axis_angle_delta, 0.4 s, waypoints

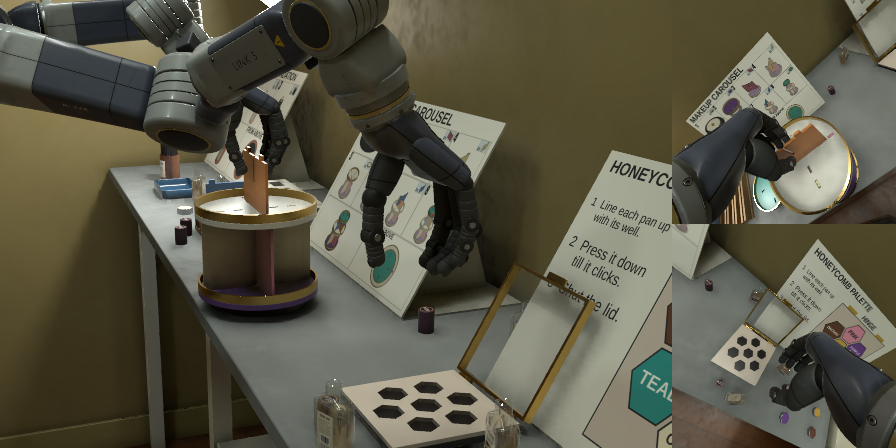R 550 -504 199, -17 -3 -98, 97 15 -17, 40, tips 15 19 124, 21 74 125, 4 74 126, -13 75 122, -28 77 110. L 468 -58 204, 2 0 -100, -100 -1 -2, 20, tips 15 -30 124, 21 -65 126, 4 -64 125, -13 -65 122, -27 -67 110. Base. Camera 317 -1242 431, 21 94 -25, 98 -22 0

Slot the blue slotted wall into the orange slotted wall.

right position: 0.0 0.0 0.0; gripper: 3.9; thumb: 0.0 0.0 0.0; index: 0.0 0.0 0.0; middle: 0.0 0.0 0.0; ring: 0.0 0.0 0.0; little: 0.0 0.0 0.0
left position: 0.0 1.6 4.4; rotation: -0.01 -0.08 -1.00 1.2; gripper: 1.9; thumb: 0.0 0.0 0.0; index: 0.0 0.0 0.0; middle: 0.0 0.1 0.0; ring: 0.0 0.0 0.0; little: 0.0 0.0 0.0
